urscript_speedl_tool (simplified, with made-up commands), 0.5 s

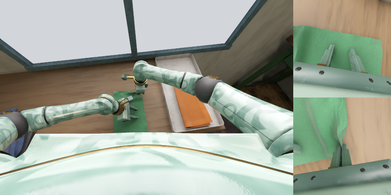R -53 605 331, -14 99 -2, -12 0 99, 3. L -63 607 192, 57 82 7, 12 0 -99, 40. Base. Head 0 64. Camera 1405, 0 90 44, 100 0 0

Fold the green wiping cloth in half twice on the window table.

right: speedl(in_tool([0.008, -0.041, -0.035, -0.06, 0.02, -0.01]), a=5)
right: rq_move(255)
left: speedl(in_tool([0.000, 0.000, 0.000, 0.00, 0.00, 0.00]), a=5)
left: rq_move(162)
set_base([0.000, 0.000, 0.000])
set_head([0.00, 0.00])
